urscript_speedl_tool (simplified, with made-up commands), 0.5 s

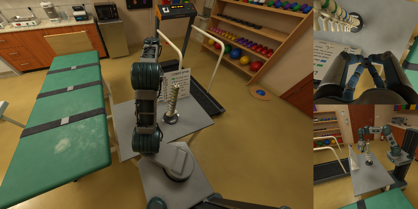R -21 499 592, 0 100 0, -97 0 24, 24, tips 0 -21 157, 22 0 157, 0 22 157, -20 0 157. Base. Head -22 52. Camera 852, 0 78 62, 100 0 0

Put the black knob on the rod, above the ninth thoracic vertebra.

speedl(in_tool([0.013, -0.036, -0.129, 0.01, 0.01, -0.69]), a=5)
rq_move(240)
set_thumb([0.000, 0.000, 0.000])
set_index([0.000, 0.000, 0.000])
set_middle([0.000, 0.000, 0.000])
set_ring([0.000, 0.000, 0.000])
set_base([0.000, 0.000, 0.000])
set_head([0.00, 0.00])
